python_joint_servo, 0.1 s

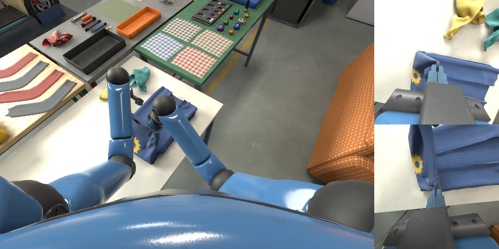R joints -42 17 104 8 -106 -10, 425 133 1002, 10 27 -96, 82 -57 -7, 3. L joints 4 19 100 -16 -112 44, 548 304 1001, 10 27 -96, 82 -56 -7, 5. Torso joints 759. Base. Head 0 62. Camera 95 0 1666, 47 0 -88, 0 -100 0
right.servo_j([-0.732, 0.294, 1.810, 0.136, -1.842, -0.173])
right.gripper.move(0.003)
left.servo_j([0.064, 0.330, 1.753, -0.285, -1.951, 0.776])
left.gripper.move(0.005)
torso.move(0.759)
base.move(0.000, 0.000, 0.000)
head.move(0.000, 1.078)

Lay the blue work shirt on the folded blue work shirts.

right.servo_j([-0.734, 0.293, 1.813, 0.134, -1.843, -0.171])
right.gripper.move(0.001)
left.servo_j([0.065, 0.328, 1.758, -0.285, -1.951, 0.774])
left.gripper.move(0.007)
base.move(0.032, -0.022, 0.000)
